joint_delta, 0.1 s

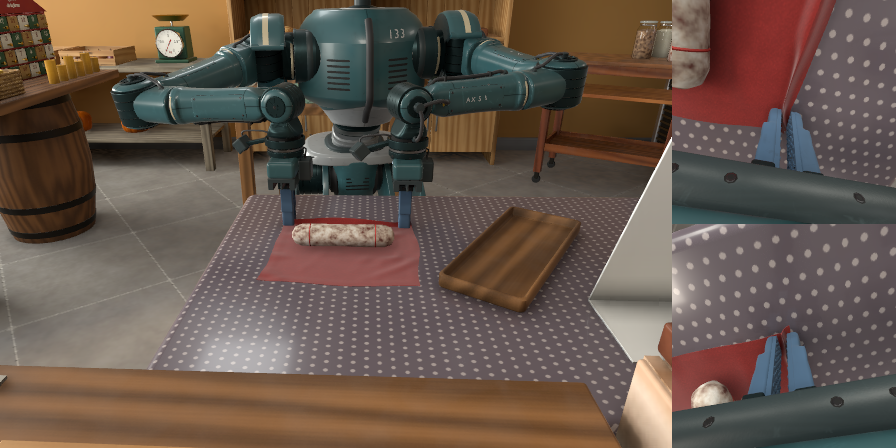R joints 74 49 -79 119 -99 94 -12, 388 -181 13, 0 0 -100, -99 17 0, 8. L joints 85 20 -91 99 85 -88 -21, 424 27 13, 0 0 -100, -99 17 0, 8. Torso joints 225. Base. Camera 1249 -162 386, -91 7 -41, 8 100 -1

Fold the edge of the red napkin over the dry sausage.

R498499498492497497492499 L498497499487501501491499 B500500500
